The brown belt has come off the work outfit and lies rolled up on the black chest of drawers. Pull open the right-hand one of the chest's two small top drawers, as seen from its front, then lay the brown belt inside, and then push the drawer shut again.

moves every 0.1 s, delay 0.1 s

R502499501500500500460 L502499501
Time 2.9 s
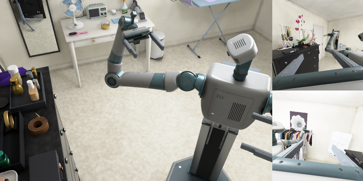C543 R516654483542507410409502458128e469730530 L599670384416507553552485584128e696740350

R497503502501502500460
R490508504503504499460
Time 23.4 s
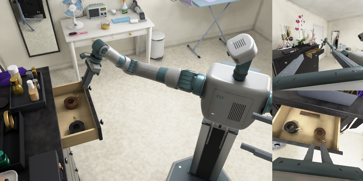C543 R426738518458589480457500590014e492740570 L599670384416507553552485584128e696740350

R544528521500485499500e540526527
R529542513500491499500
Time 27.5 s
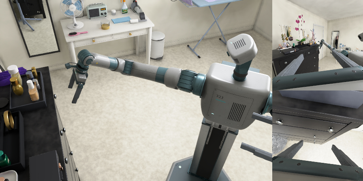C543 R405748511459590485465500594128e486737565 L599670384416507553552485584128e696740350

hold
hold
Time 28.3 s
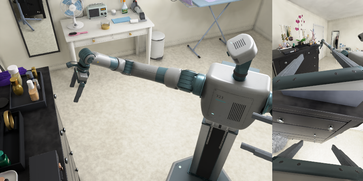C543 R407748512460591486465500594128e487737565 L599670384416507553552485584128e696740350

hold
hold
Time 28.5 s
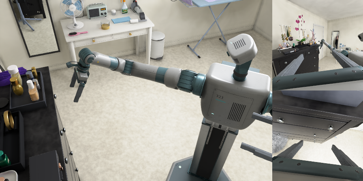C543 R407748512460591486465500594128e487737565 L599670384416507553552485584128e696740350

done
